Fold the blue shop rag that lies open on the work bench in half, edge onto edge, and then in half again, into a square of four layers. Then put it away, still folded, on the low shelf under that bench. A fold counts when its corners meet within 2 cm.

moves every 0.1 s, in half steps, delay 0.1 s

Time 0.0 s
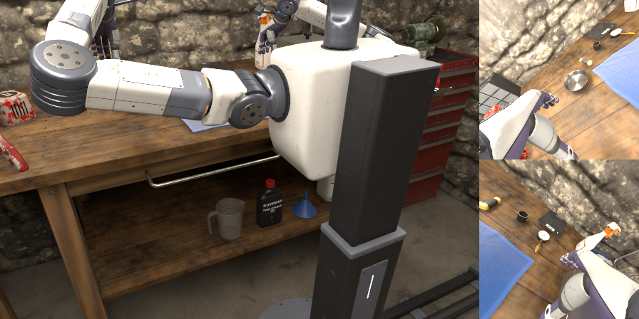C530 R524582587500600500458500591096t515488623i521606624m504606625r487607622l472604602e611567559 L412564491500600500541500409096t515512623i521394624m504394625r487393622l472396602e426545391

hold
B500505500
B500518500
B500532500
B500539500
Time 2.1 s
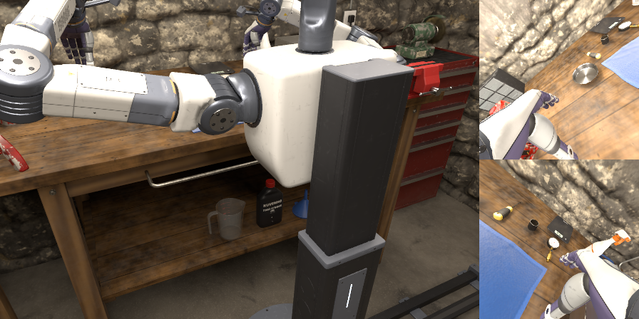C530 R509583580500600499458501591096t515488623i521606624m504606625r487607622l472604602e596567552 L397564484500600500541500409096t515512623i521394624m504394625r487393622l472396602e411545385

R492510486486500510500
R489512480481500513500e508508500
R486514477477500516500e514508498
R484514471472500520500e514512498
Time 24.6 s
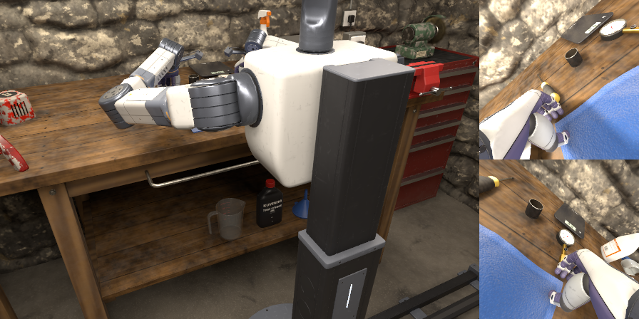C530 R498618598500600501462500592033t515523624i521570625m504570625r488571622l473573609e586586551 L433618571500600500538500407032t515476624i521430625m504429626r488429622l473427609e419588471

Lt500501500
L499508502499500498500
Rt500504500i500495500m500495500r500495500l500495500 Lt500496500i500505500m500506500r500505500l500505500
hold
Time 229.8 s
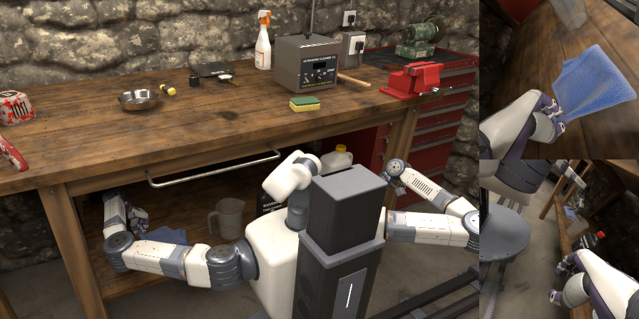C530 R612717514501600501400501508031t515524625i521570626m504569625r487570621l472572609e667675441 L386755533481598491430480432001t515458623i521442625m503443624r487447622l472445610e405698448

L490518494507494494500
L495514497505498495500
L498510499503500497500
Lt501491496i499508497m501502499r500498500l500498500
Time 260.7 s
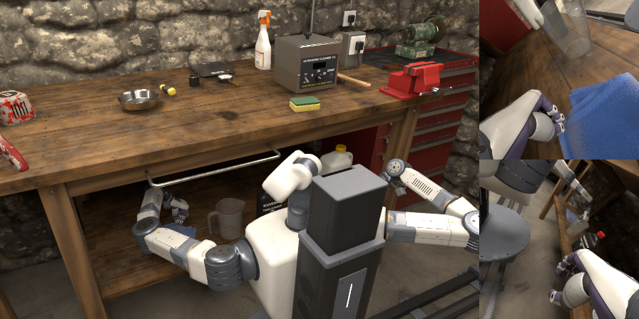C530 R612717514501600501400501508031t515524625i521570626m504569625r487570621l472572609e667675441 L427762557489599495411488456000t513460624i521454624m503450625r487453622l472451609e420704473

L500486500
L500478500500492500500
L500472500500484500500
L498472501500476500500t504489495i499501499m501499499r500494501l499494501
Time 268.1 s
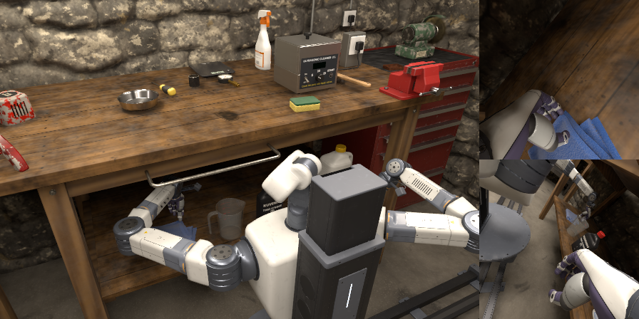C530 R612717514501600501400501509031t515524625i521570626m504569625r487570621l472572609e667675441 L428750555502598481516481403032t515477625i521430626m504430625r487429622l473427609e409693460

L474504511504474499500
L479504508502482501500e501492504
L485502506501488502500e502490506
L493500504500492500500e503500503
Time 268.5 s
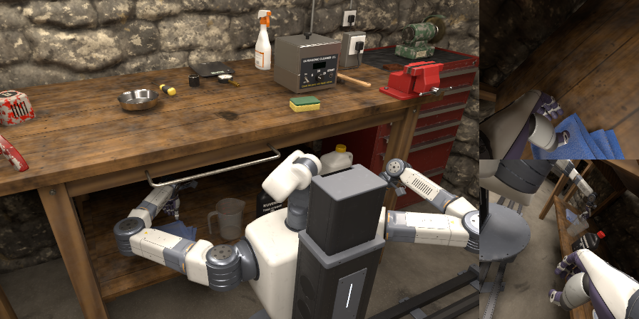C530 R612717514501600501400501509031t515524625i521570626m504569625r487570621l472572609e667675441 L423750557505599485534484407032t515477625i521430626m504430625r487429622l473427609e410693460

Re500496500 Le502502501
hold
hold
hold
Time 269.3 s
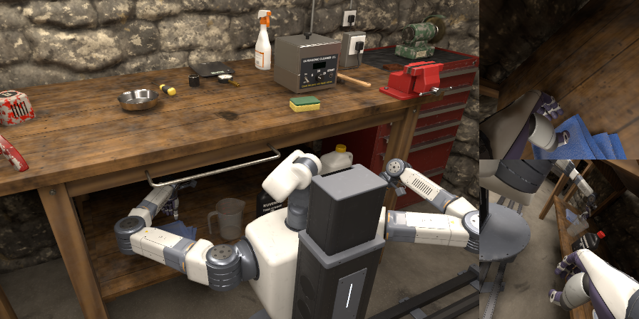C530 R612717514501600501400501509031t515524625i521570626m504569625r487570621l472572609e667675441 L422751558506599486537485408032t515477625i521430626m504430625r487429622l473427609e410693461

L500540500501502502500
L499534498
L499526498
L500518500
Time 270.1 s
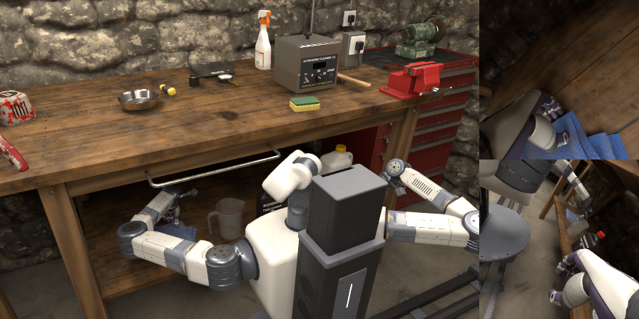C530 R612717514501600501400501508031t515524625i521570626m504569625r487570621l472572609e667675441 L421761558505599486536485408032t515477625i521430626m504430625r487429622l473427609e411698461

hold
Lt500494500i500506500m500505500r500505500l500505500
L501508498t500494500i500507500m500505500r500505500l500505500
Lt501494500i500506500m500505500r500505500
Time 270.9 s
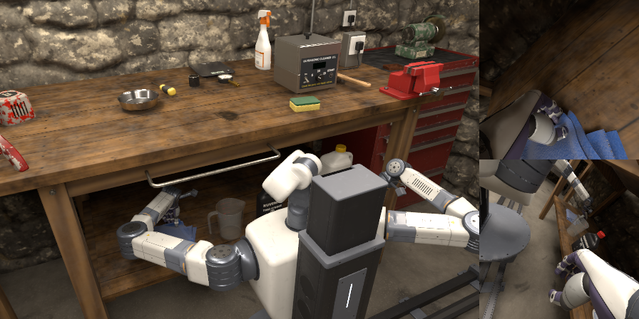C530 R612717514501600501400501508031t515524625i521570626m504569625r487570621l472572609e667675441 L421762557505599486536485408010t515468626i521444626m504442626r487441622l472438609e411698461

Lt500496499i500507499m500506500r500506500l500504500
Lm500505500r500506500l500504500
Li500506498m500506499r500506500l500504500
Lt501493498i500503499m500502499r500506500l500506500
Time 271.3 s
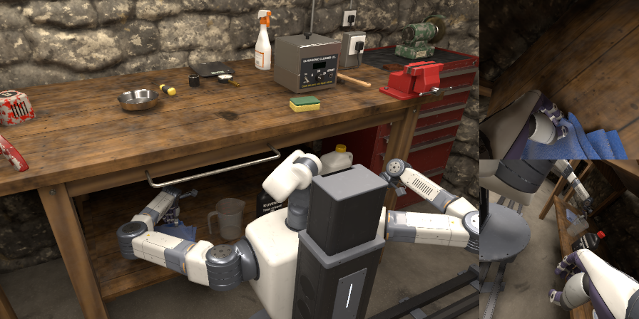C530 R612717514501600501400501509031t515524625i521570626m504569625r487570621l472572609e667675441 L421762557505599486536485408005t514468626i521449626m504448626r487448622l472443609e411698461

L501508498t501486496i499506498m501503498l500508500
Lt502478493i499510496m501504497
Lt503474491i499513495m501506497
Lt503474491
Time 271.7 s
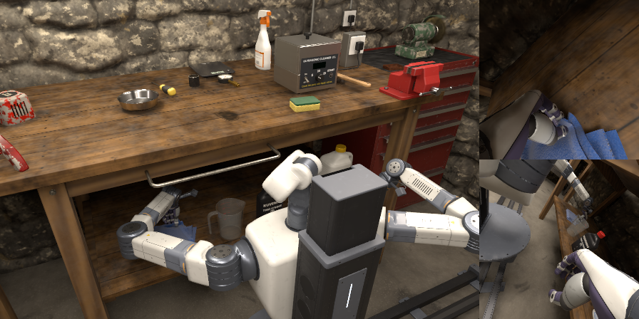C530 R612717514501600501400501508031t515524625i521570626m504569625r487570621l472572609e667675441 L422762557505599486536485408003t515467625i521449626m504448625r487453622l472451609e411698461

hold
Lt502474491i497512495m500506497
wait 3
L500498500i498513494
L499492498
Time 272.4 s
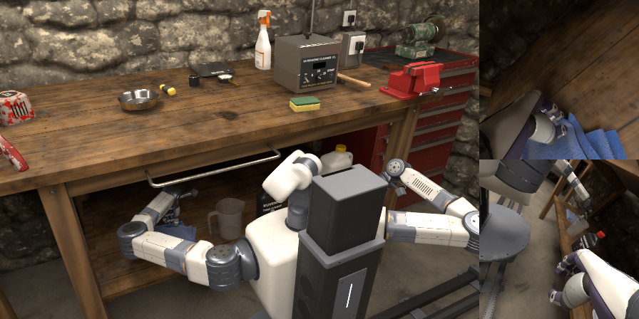C530 R612717514501600501400501509031t515524625i521570626m504569625r487570621l472572609e667675441 L422762557505599486536485408002t514466625i521449626m504449625r487453622l472451609e411698461

L499488498499502498500
L504484499498504499500m501507497
L508482498496504499500
L512486497496504499500
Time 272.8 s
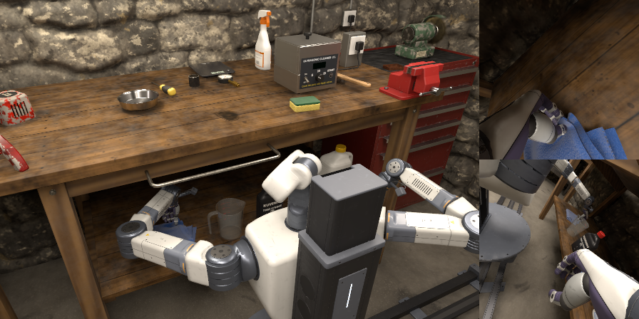C530 R612717514501600501400501509031t515524625i521570626m504569625r487570621l472572609e667675441 L422759557505599484534483408002t514465625i520448626m504448625r487453622l472451609e410697461

L508492498
L502498499499502498500
hold
L500500500
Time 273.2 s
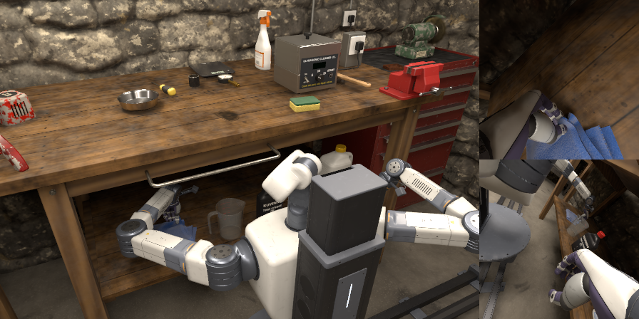C530 R612717514501600501400501508031t515524625i521570626m504569625r487570621l472572609e667675441 L423758557506598483532482407002t514465625i520448626m504448626r487453622l472451609e410697461

hold
L502500499
L508498498498504501500
L515496496496508501500
L523494494496512499500
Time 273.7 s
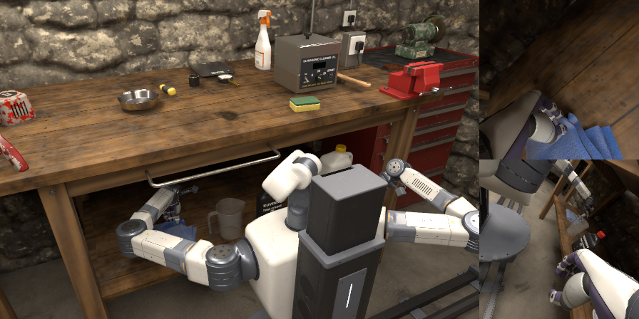C530 R612717514501600501400501508031t515524625i521570626m504569625r487570621l472572609e667675441 L424757556506598482532481407002t514465625i520448626m504448626r487453622l472451609e410697461

L527496491496516499500
L527498486496516499500
L527500486496516499500
L523500486498514499500
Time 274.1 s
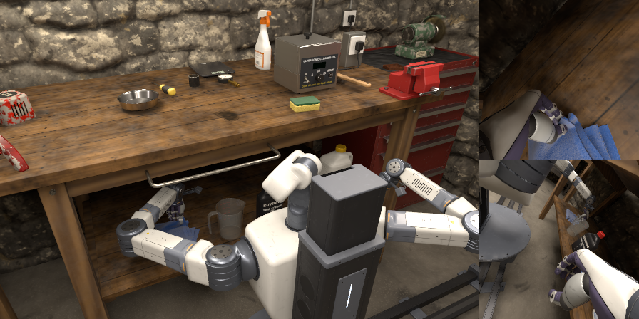C530 R612717514501600501400501508031t515524625i521570626m504569625r487570621l472572609e667675441 L429756554504598479522478405002t514465625i520448626m504448625r487453622l472451609e410696461

L519500487498514499500
L510500491
hold
L502502499500500500500
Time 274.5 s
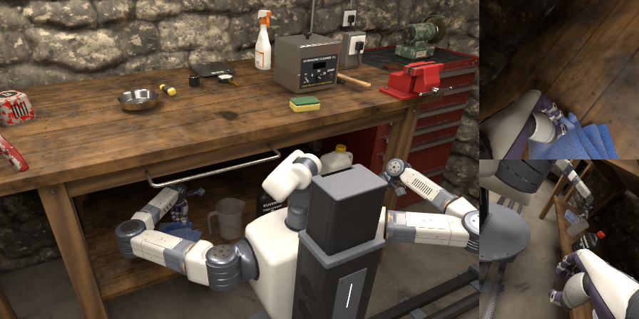C530 R612717514501600501400501508031t515524625i521570626m504569625r487570621l472572609e667675441 L433756552503597477513477404002t514465625i520448626m504448625r487453622l472451609e410696460

hold
L500500500
L499494502489500499500
L499486502481500497500
L501480502474502497500
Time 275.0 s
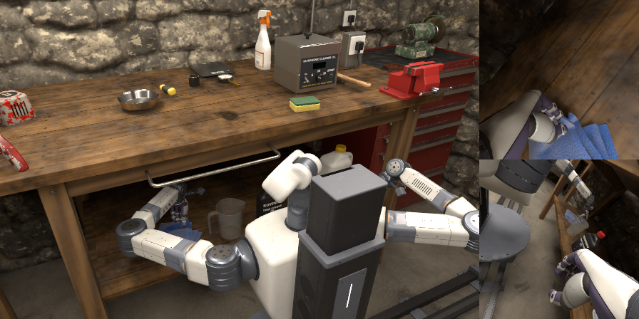C530 R612717514501600501400501509031t515524625i521570626m504569625r487570621l472572609e667675441 L433756552503596472513472405002t514465625i520448626m504448625r487453622l472451609e411696461

L499476498472500495500
L502480493470500496500
L506484490472500497500e524482537
L507490486475500498500e520484528
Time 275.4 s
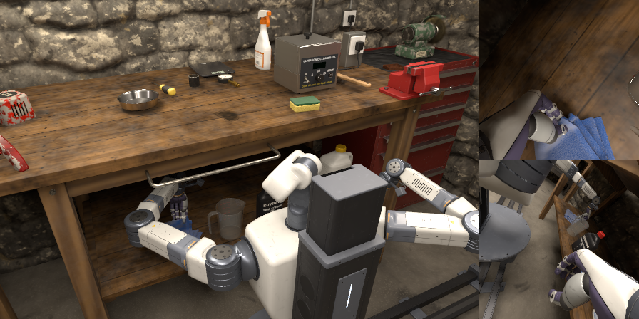C530 R612717514501600501400501509031t515524625i521570626m504569625r487570621l472572609e667675441 L433751550506588454512453412002t514465625i520448626m504449625r487453622l472451609e415693469

L507496480479500497500
L506500478485500498500
L505500480
L503500487498500499500
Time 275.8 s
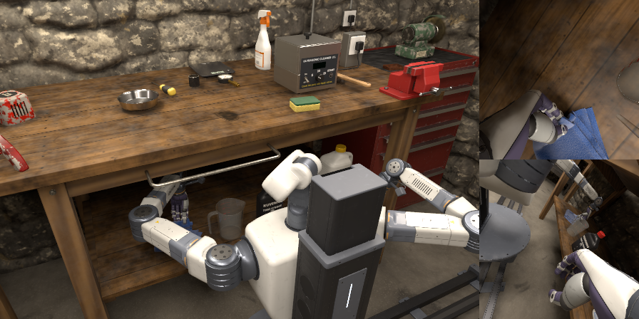C530 R612717514501600501400501508031t515524625i521570626m504569625r487570621l472572609e667675441 L435750546508582443511442419002t514466625i520449626m504449625r487453622l472451609e418691473

hold
L502500499
hold
L501500502501500502500
L498502509511500503500
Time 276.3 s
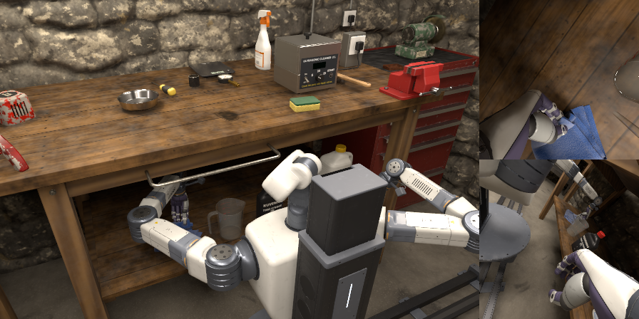C530 R612717514501600501400501509031t515524625i521570626m504569625r487570621l472572609e667675441 L435750544508581442511442420002t514466625i520449626m504449625r487453622l472451609e417691472

L496504518522502505500
L492510525530500504500
L491518529535500505500
L492524531536502505500
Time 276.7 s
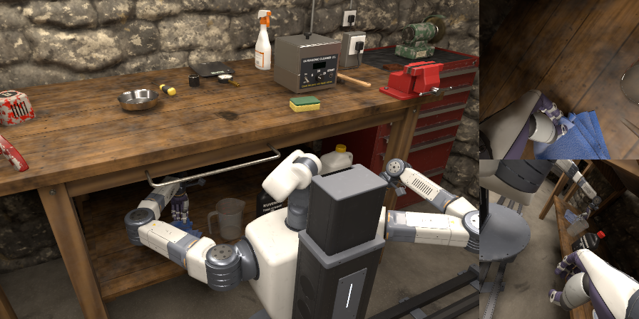C530 R612717514501600501400501508031t515524625i521570626m504569625r487570621l472572609e667675441 L434751548505588453512453412002t514465625i520448626m504449625r487453622l472451609e415692469

L494528531534504503500
L495528528530504502500
L498526523525504502500e491512484
L498520517521502503500e493508488
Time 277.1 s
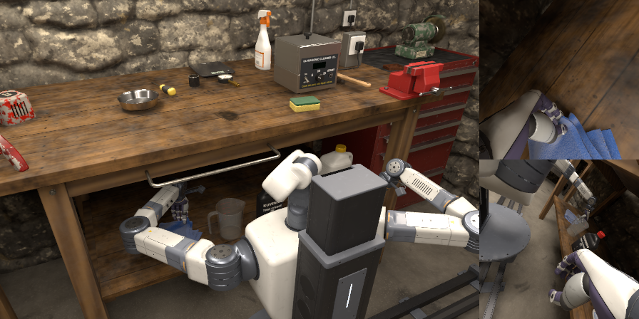C530 R612717514501600501400501509031t515524625i521570626m504569625r487570621l472572609e667675441 L433757555502597475511475404002t514465625i520448626m504448626r487453622l472451609e412697464

L499514513513502503500l500499500
L500510508506500500500t502485494i500508497m500501498r500494500l499494501
L500504506t501500498i501491501m499490500r500485500l499485501
L499500504502500499500t501511499i501484499m500484499r499479500l500479500
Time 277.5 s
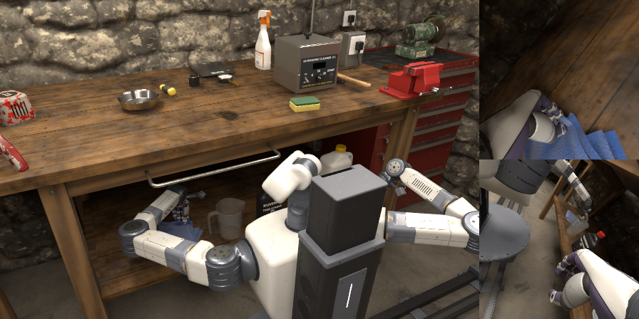C530 R612717514501600501400501509031t515524625i521570626m504569625r487570621l472572609e667676441 L433761559501599486510486402002t514464625i520447626m504447626r487452622l472450609e411698463

L499498504504500501500t501514500i500484500m500485500r500484500l501485500
L499498504504500501500i500488499m500490500r501490500l501492500
L500498506504500501500t500505500i500495499m500496500l501495500
L498498509504500501500i500499499
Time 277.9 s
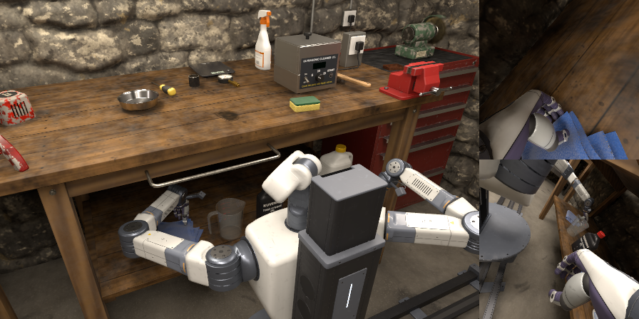C530 R612717514501600501400501509031t515524625i521570626m504569625r487570621l472572609e667676441 L432760560500599488510488401030t515476624i521430626m504431625r487431622l472430610e411699462

L499500513506500500500
L497500521
L498500532
L498498538
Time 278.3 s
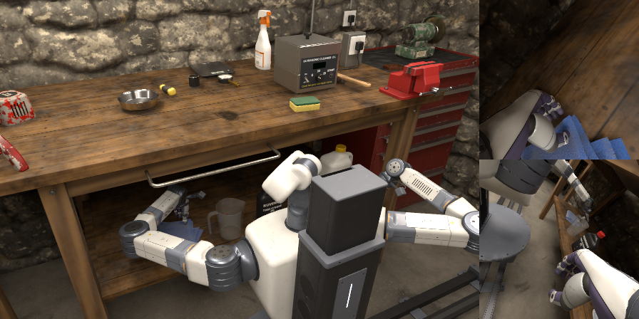C530 R612717514501600501400501508031t515524625i521570626m504569625r487570621l472572609e667676441 L432760563500600491510491401032t515477624i521429625m504430625r488430622l473427610e412699463

L495498536
L496492532
L498484525
L497468511498500501500
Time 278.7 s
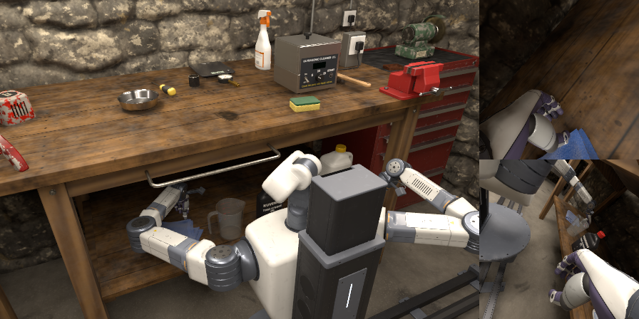C530 R612717514501600501400501508031t515524625i521570626m504569625r487570621l472572609e667676441 L431760570500600491510491401032t515477624i521429625m504430625r488430622l473427610e416700470

L493458496496500499500
L485462475496500499500
L475476461496500499500
L470488456496500499500
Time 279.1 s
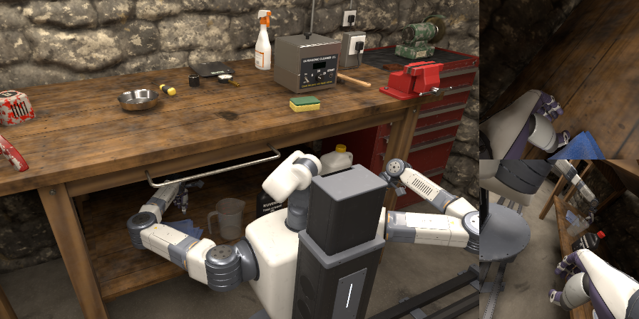C530 R612717514501600501400501508031t515524625i521570626m504569625r487570621l472572609e667676441 L430752570501599489510489401032t515477624i521429625m504430625r488430622l473427610e416696470

L473494462496500499500e479488468
L482498470
L486498479498500501500
L493502488
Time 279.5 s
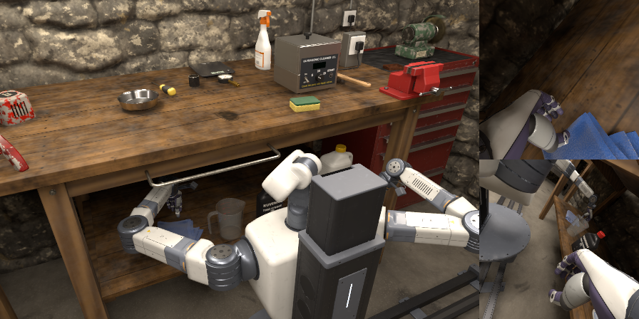C530 R612717514501600501400501508031t515524625i521570626m504569625r487570621l472572609e667675441 L425750562501599487510487401032t515477624i521429625m504430625r488430622l473427610e411694463

hold
hold
hold
L502510499498498501500r500499499
L505528497498492499500
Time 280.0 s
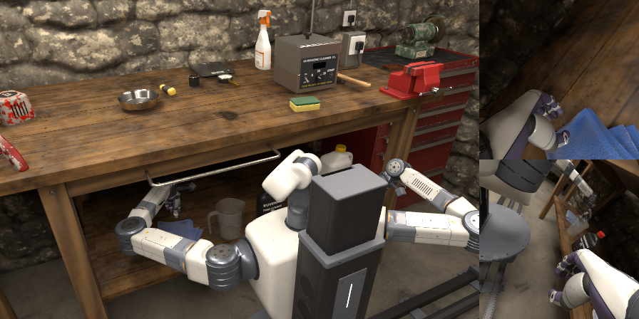C530 R612717514501600501400501509031t515524625i521570626m504569625r487570621l472572609e667675441 L424751560501599486510486401032t515477624i521429625m504430625r488430622l473427610e410694461

L509542494498490499500r500499500
L509540494499490498500
L505532495500492500500
L501524496498494501500
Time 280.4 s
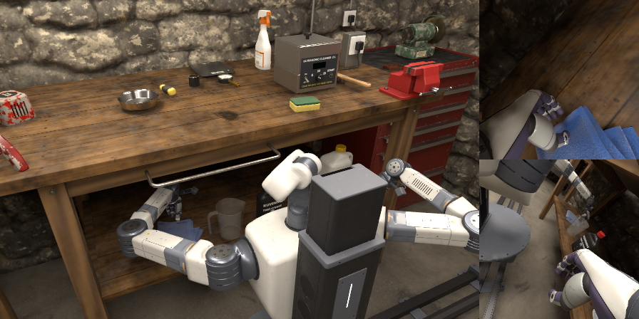C530 R612717514501600501400501509031t515524625i521570626m504569625r487570621l472572609e667675441 L425757559503599485515485402032t515477624i521429625m504430625r488428622l473427610e411697462

L499518498
L502514499
L501510498
L499506498
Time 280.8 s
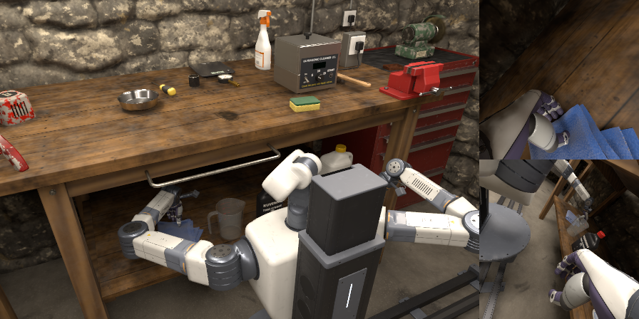C530 R612717514501600501400501508031t515524625i521570626m504569625r487570621l472572609e667675441 L425761558503599484518484403032t515477624i521429625m504430625r488428622l473427610e411699462

L499508498t500496500i500503500m500505500r500505500l500504500
hold
Lt500496500m500505500r500506500l500504500
Lt500496500i500503500m500505500r500506500l500505500
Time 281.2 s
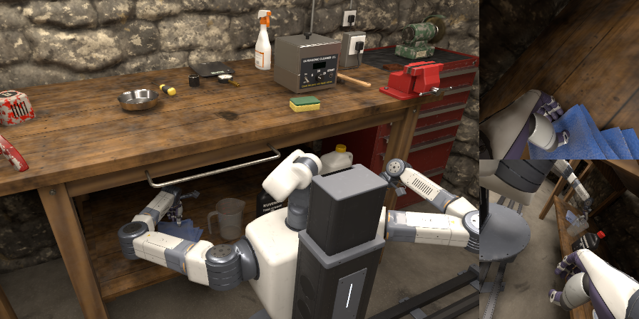C530 R612717514501600501400501509031t515524625i521570626m504569625r487570621l472572609e667675441 L425762559503599485518484403028t515475624i521431625m504433625r488432622l473430610e411699462

Lt500496500m500505500r500506500l500506500
L499508498t500496500i500503501m500505500r500506500l500506500
Lt500495500i500503501m500505500r500506500l500506500
Lt500495500i500504500m500505500r500506500l500506500
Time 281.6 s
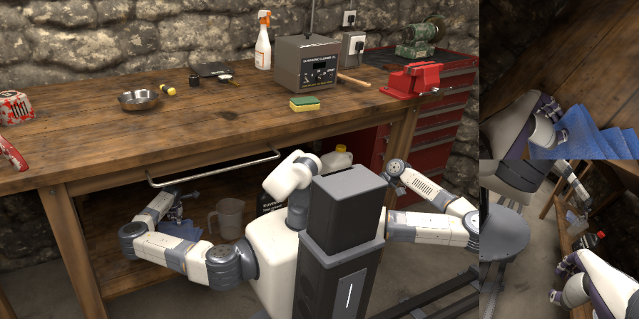C530 R612717514501600501400501508031t515524625i521570626m504569625r487570621l472572609e667675441 L425762559503599485518485403021t515472624i521433625m504439625r488439622l472436610e411699462

Lt500494500i500506500m500505500r500506500l500506500
L501510496t500494500i500506500m500505500r500506500l500506499
Lt500493500i500505500m500506500r500506500l500506499
L499508498t500492500i500506500m500506500r500506499l500506500
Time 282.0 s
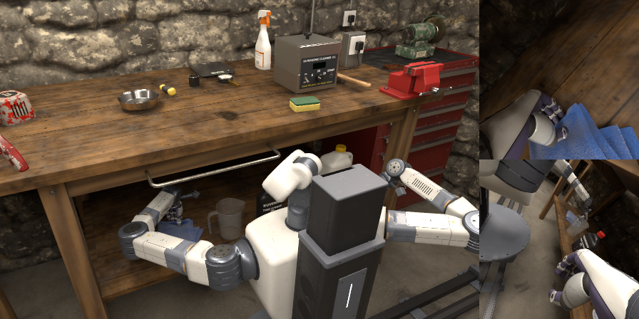C530 R612717514501600501400501508031t515524625i521570626m504569625r487570621l472572609e667675441 L425762558503599485518484403012t515469625i521439626m504445626r488446622l472444610e411699462

Lt501496499i500506500m500506499r500505499l500505500
L498510499500500500500i500506500m500506499
Li500507499
L499508498i500507499
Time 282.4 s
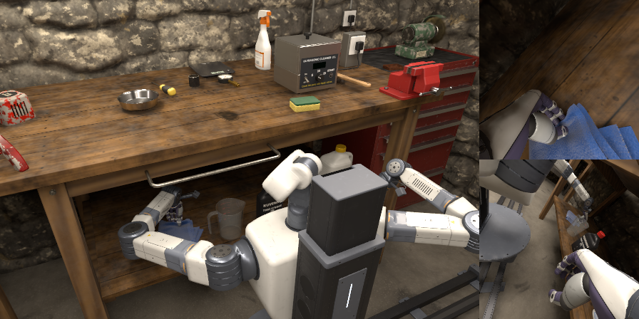C530 R612717514501600501400501509031t515524625i521570626m504569625r487570621l472572609e667675441 L426762558503599484518484403006t515468626i521445626m504449626r488453621l472450609e411699462

Li500507499m500503499
Lt501489497i500504498m500504498
Lt502481495i499507497m501506497
Lt502473491i499510495m501508496
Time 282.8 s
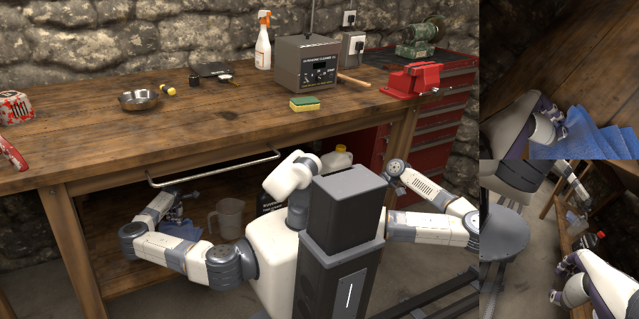C530 R612717514501600501400501509031t515524625i521570626m504569625r487570621l472572609e667675441 L425762558503599485518484403004t515470626i521450626m503451626r488453621l472450609e411699462

Lt503472491
Li499510496m501508496
hold
Lt503472490i499511495
hold
L500498500
L498492501
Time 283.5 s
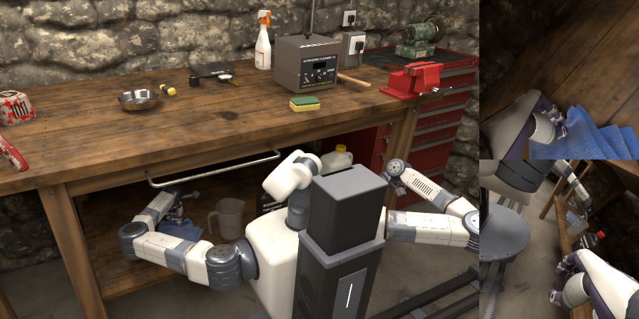C530 R612717514501600501400501508031t515524625i521570626m504569625r487570621l472572609e667675441 L426762558503599484518484403003t514468626i520450625m504451626r488453621l472450609e411699462

L497486503502500501500
L496480509506502500500
L493478520511506501500
L487484537513508503500
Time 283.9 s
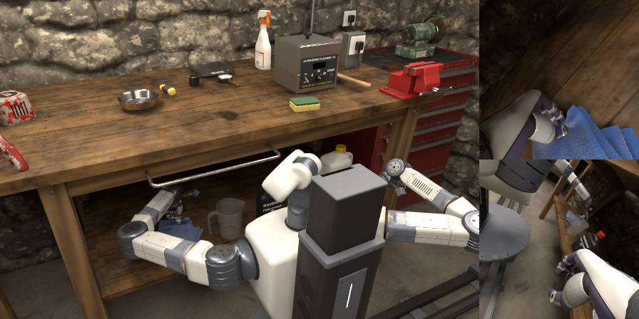C530 R612717514501600501400501509031t515524625i521570626m504569625r487570621l472572609e667675441 L425759559502599486518486403002t515467625i520448626m504450627r488453621l472450609e411699461

L484490548513508503500
L482496557513510501500
L482498557511510501500
L482500550511510501500
